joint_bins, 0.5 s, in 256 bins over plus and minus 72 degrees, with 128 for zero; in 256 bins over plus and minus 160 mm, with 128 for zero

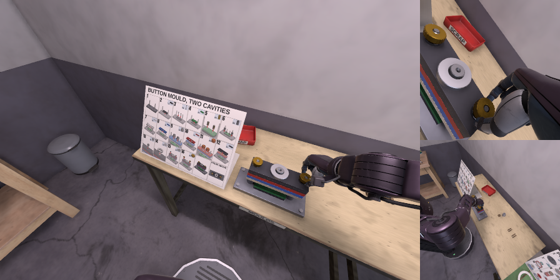R joints 123 48 -135 128 -126 45 -104, 460 -127 153, 0 -2 -100, 94 34 0, 16, tips 13 20 105, 13 59 105, 6 38 53, -9 36 47, -18 35 42. Torso joints 678. Base. Camera 124 32 560, 63 30 -72, 43 -90 0

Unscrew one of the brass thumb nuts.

127 128 128 128 127 128 128 75 128 113 131 128 142 131 128 128 128 128 128 128 128 128 128 128 128 128 128
